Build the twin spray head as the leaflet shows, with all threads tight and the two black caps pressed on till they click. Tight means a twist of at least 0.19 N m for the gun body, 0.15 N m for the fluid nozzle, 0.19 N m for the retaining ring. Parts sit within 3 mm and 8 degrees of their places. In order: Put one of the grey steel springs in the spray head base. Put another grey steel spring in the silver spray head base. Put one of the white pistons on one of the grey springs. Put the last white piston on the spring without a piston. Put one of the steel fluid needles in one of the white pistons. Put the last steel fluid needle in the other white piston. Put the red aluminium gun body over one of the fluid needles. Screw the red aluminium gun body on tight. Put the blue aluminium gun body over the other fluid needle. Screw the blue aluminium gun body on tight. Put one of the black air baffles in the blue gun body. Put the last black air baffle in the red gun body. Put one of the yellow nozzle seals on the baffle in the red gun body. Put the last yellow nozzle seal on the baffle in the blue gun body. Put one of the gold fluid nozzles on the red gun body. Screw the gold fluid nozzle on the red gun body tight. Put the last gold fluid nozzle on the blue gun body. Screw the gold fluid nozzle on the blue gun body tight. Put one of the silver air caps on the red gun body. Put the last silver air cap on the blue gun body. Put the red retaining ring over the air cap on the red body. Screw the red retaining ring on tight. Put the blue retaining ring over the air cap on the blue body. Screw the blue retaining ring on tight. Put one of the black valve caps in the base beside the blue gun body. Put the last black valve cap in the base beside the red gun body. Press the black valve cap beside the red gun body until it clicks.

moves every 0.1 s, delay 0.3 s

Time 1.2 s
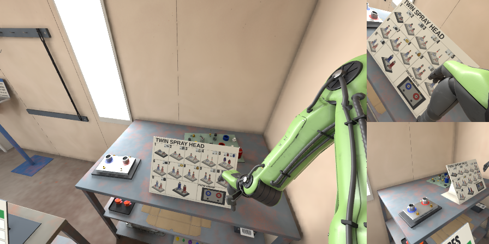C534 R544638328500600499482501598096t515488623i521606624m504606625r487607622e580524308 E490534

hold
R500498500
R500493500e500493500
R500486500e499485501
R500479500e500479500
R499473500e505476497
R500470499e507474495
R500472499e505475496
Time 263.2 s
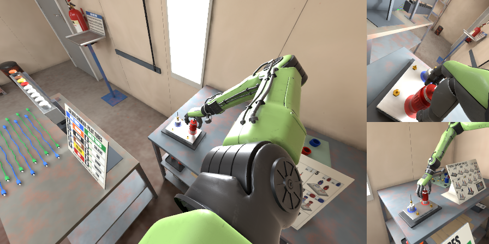C550 R516663380500600499415500552055t515511624i524582625m506582625r490540566e570558338 E448550

Rt500505500i500495500m500495500
Rt500504500i500495500m501495500
Rt500504500i500495500m501495500
Rt500504500i500495500m500495500
Rt500504500i500499500m500499500
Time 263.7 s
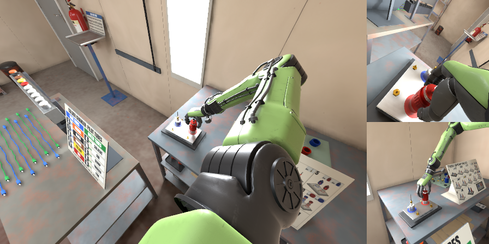C550 R516663380500600499415501552045t515516624i524576625m506576625r490540566e570557338 E448550

Rt500506499i499497499m500497499
Rt501513498i499493499m500494498r500500497
Rt502518496i499490498m499491497
Rr500500497
Rt502519496i499489498m500490497r500500497
R500500500500503500500
R500501500500509500500r500500497
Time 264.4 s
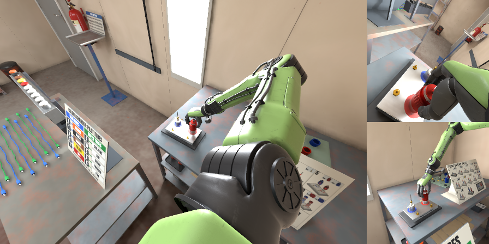C550 R516663380500600499415501552037t515520624i524572626m506573625r490540564e570557338 E448550

R500502499500514500500
R500503499500516500500i498490498r500501497
R500503499500516500500
R500502499500516500500
R500502499500516500500r500501498
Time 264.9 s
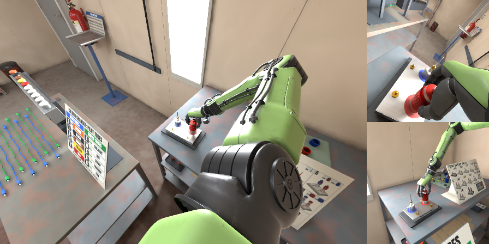C550 R515663380500600499421501561037t515520624i525572625m507572625r490540559e570558338 E448550

R501501499500515500500
R501501499500515499500
R501500499499516499500
R501500499499516500500
R501501499500516500500
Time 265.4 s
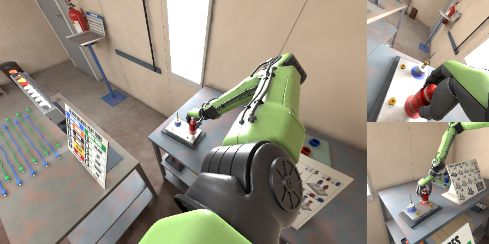C550 R515663380499600499440500580037t514520624i524571625m507572625r490542556e569557339 E448550

R500501499500512500500
R500501499500506500500
Rt502510498i499495499m500495499
Rt501500500i500501500m500499500
Rt500498500i500502500m500501500
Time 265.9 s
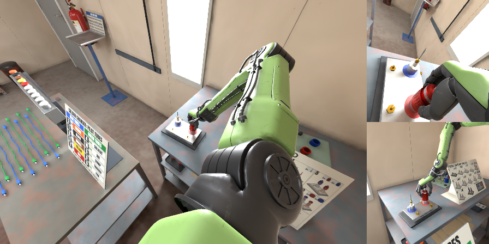C550 R516663380499600499463501593037t514520624i524571626m507572625r490542556e561552343 E448550

Rt500497500i500503500m500503500
Rt500497500i500503500m500504500
Rt500493500i500508500m500508500r500499502
Rt501495500r500499505
Rr500499505
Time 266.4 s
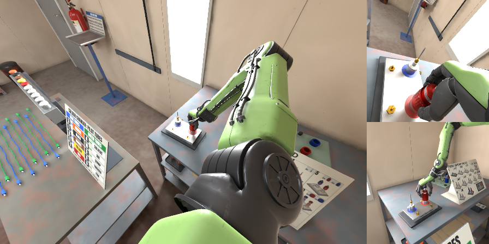C550 R516663380499600499465501594042t514517624i524575626m507575625r490542556e560552344 E448550

Ri499501500r500499506
Rr500499505
R500500500500496500500
R500499500500489500500r500500502
R500500500500484500500
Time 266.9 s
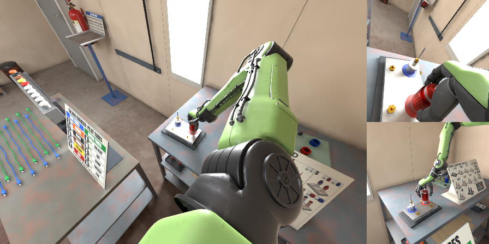C550 R516664380499600499465501594055t515512624i524582626m507582625r490540563e560552344 E448550

R500501500500482500500r500500501
R500501500500481500500
R499501500500481500500
R499501500500482501500
R500499500500482501500
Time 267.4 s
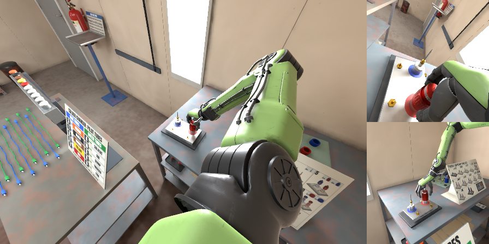C550 R516664380500600499444501583055t515512624i523582626m507582625r490540566e567555340 E448550

R501498500500482500500
R500497500500482500500
R499497500500486500500
R499498500500493500500
hold
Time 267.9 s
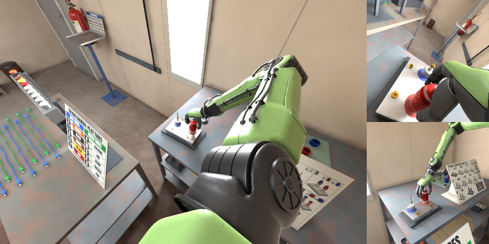C550 R516664380500600499420501560055t515512624i523582626m507582625r490540566e570558338 E448550

hold
Rt500505500i500496500m500496500
Ri500495500m500495500
Rt500505500i500495500m500495500
Rt500504500i500494500m500495500
Rt500504500i500494500m500495500
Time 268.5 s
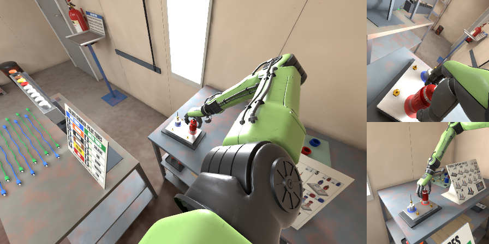C550 R515663380500600499415501552051t515514624i523580626m507580625r490540566e570557338 E448550

Ri500494500m500495500
Rt500499500i500499500m500495500
Rt500504499i500497499m500498499
Rt501512498i500494498m500496498r500500498
Rt501519496i499491498m499493497r500500497
Rt501519496i499491498m499492497r500500497
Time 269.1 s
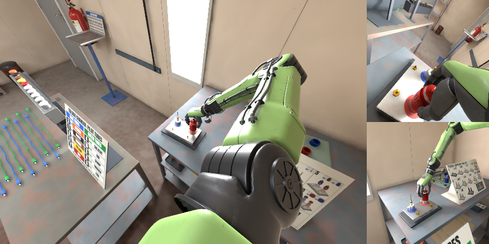C550 R515663380500600499415501552040t515518624i524572626m507573626r490540566e570557338 E448550

Ri499490498m500491497r500500497
R500500500501501500500i499489498m500491498r500500497
R500501500501506500500r500500497
R500502500500512500500r500501497
R501502500500515500500
R501503500500515500500r500501497
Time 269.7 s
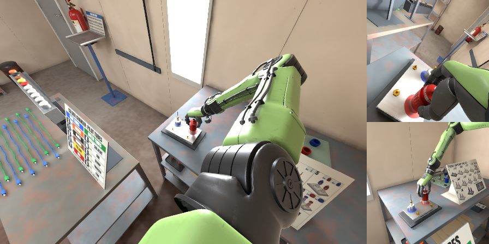C550 R516663380500600499415501552037t515520624i524571625m506572625r490540561e570557338 E448550

R501503500500516500500
R501502500500516500500
R501502500499516500500t504519496i498491498r500501499
R501501500499515500500
R501501500500515500500
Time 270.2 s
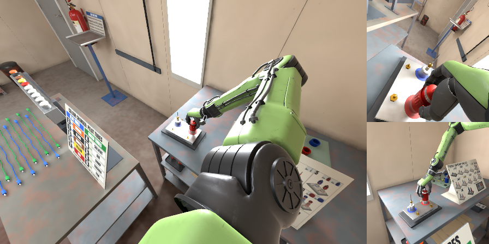C550 R515663380500600499428500569036t514520624i524570625m506572625r490541557e570558338 E448550

R501500499500516500500
R501500499500516499500
R501501500500515499500
R500501500500509500500
R500501499500504500500t502514498i499492499m500494498r500501500
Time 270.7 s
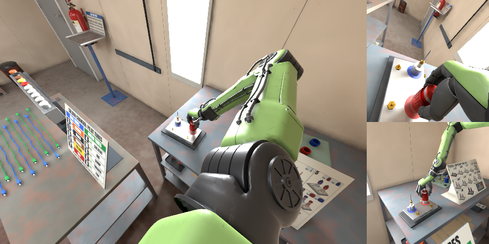C550 R515663380499600499452500588037t515520624i524571625m506572625r490542556e566555341 E448550

Rt501505500i500498500m500498500r500501500
Rt500499500i500501500m500501500r500499500
Rt500498500i500502500m500502500r500499500
Rt500497500i500503500m500503500
Rt500496500i500504500m500504500
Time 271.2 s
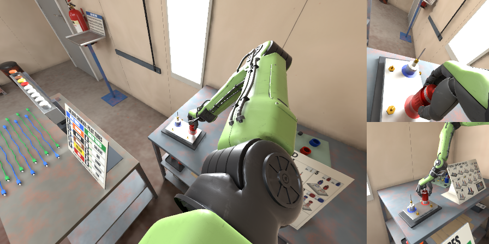C550 R515663380499600499465500594037t515520624i524572626m506573625r490543556e559551344 E448550

Rt500494500i500508500m500507500r500499504
Rr500499505
Rr500500506
Rr500499506
R500500500500499500500
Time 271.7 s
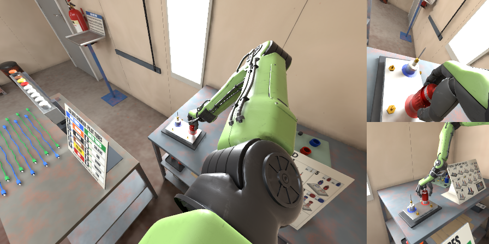C550 R516664380500600499465501594048t514514624i524578626m506578625r490542557e559551344 E448550

R501499500500492500500r500499503
R500499500500486500500
R500500500500482501500
R500501500500481500500
R500502500500481500500
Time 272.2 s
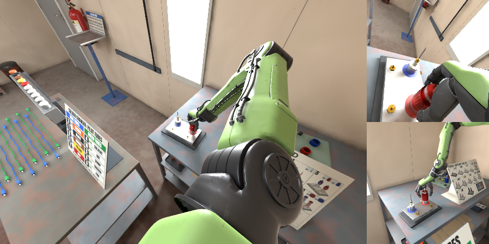C550 R516664380500600499463501593055t514512624i524582626m506582625r490540565e562552343 E448550

R499501500500482500500
R499500500500482501500
R500499500500482500500
R501498500500482500500
R500497500500483500500
